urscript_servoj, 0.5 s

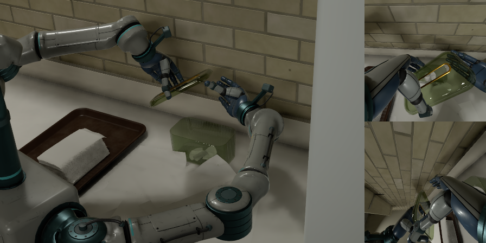R joints 89 34 89 63 20 -52 42, 678 8 304, -26 89 39, 81 42 -42, 93, tips 15 -30 110, 21 123 106, 4 124 110, -13 125 106, -30 118 84. L joints 130 37 66 88 79 80 -104, 626 88 275, 8 -55 -83, -76 -57 31, 93, tips -4 13 117, 23 -104 118, 3 -106 119, -15 -106 117, -28 -113 90. Torso joints 781. Camera -380 -960 1079, 59 61 -53, 69 -72 -6
servoj([1.5532, 0.5870, 1.5590, 1.1039, 0.3461, -0.8994, 0.7393]) # right
rq_move(0) # right
set_thumb([0.015, -0.030, 0.110]) # right
set_index([0.021, 0.123, 0.106]) # right
set_middle([0.004, 0.124, 0.110]) # right
set_ring([-0.013, 0.125, 0.106]) # right
set_little([-0.030, 0.118, 0.084]) # right
servoj([2.2656, 0.6536, 1.1598, 1.5336, 1.3763, 1.4012, -1.8201]) # left
rq_move(0) # left
set_thumb([-0.004, 0.013, 0.117]) # left
set_index([0.023, -0.104, 0.118]) # left
set_middle([0.003, -0.106, 0.119]) # left
set_ring([-0.015, -0.106, 0.117]) # left
set_little([-0.028, -0.113, 0.090]) # left
set_torso([0.781])

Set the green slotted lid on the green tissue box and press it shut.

servoj([1.6013, 0.5622, 1.6087, 0.8448, 0.1988, -1.2692, 0.2484]) # right
servoj([2.1855, 0.4477, 1.0497, 1.3484, 1.2857, 1.3471, -2.2240]) # left
rq_move(13) # left
set_thumb([-0.006, 0.004, 0.118]) # left
set_index([0.023, -0.101, 0.119]) # left
set_middle([0.003, -0.100, 0.120]) # left
set_ring([-0.015, -0.097, 0.119]) # left
